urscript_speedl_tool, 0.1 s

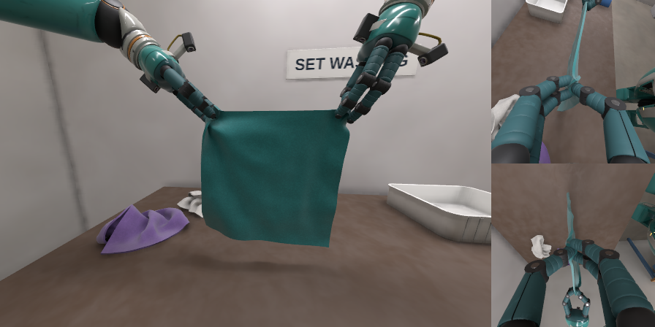R 174 -29 292, -39 92 4, -11 0 -99, 0, tips 0 -5 146, 12 3 147, -12 5 147. L -67 -28 321, 74 67 -9, 1 -15 -99, 0, tips 0 5 142, 12 -9 145, -12 -8 145. Base. Head 8 12. Camera 294, 0 21 98, 100 0 0

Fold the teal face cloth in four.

speedl(in_tool([0.000, 0.000, 0.000, 0.00, 0.00, 0.00]), a=5) # right
rq_move(255) # right
set_thumb([0.000, 0.000, 0.000]) # right
set_index([0.000, 0.000, 0.000]) # right
set_middle([0.000, 0.000, 0.000]) # right
speedl(in_tool([0.004, -0.007, 0.005, 0.00, 0.00, 0.00]), a=5) # left
rq_move(255) # left
set_thumb([0.000, 0.000, 0.000]) # left
set_index([0.000, 0.000, 0.000]) # left
set_middle([0.000, 0.000, 0.000]) # left
set_base([0.000, 0.000, 0.00])
set_head([0.00, 0.00])
